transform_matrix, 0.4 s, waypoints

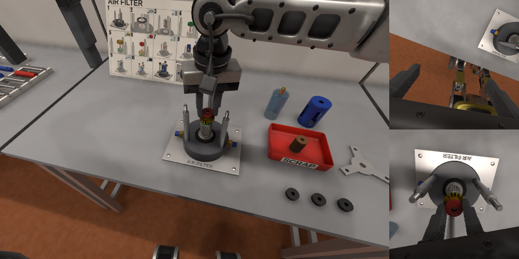R 416 0 144, 0 0 -100, -19 98 0, 27. L 331 229 314, 0 0 -100, 0 -100 0, 110. Base. Head 5 50. Camera 117 7 427, 64 6 -77, 9 -100 0
right matrix: -0.983 -0.185 0.000 0.416 -0.185 0.983 -0.003 0.000 0.001 -0.003 -1.000 0.144; gripper: 0.027
left matrix: 1.000 0.000 -0.001 0.331 0.000 -1.000 -0.001 0.229 -0.001 0.001 -1.000 0.314; gripper: 0.110
base: 0.000 0.000 0.000
head: 0.086 0.873

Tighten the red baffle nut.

right matrix: -0.892 0.452 -0.002 0.416 0.452 0.892 -0.002 0.001 0.000 -0.003 -1.000 0.144; gripper: 0.023
head: 0.086 0.871
